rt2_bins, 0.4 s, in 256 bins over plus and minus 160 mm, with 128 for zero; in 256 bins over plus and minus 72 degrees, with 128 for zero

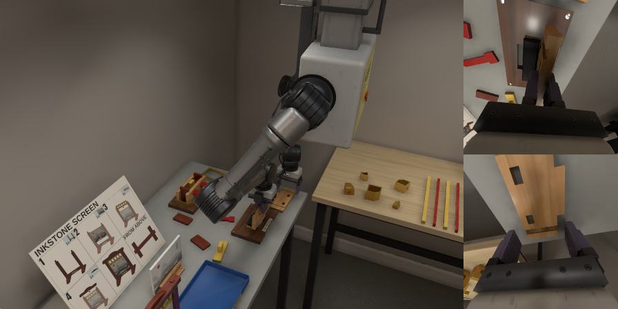R 158 -168 39, 0 0 -100, 99 -10 0, 79. L 201 69 94, 0 1 -100, -100 6 0, 13. Base. Camera -161 1259 1114, 32 -78 -53, -93 -38 0

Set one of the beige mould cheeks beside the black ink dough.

0 128 128 128 128 128 128 41 128 128 123 127 128 128 254 128 128 128
